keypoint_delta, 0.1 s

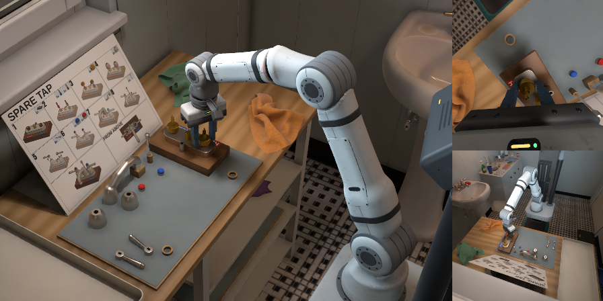R -44 1128 1284, 0 100 0, -87 0 -50, 39. Base. Camera 1215, 1 67 74, 100 -1 0

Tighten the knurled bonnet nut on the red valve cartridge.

R501500500482500490517501510 B500500500
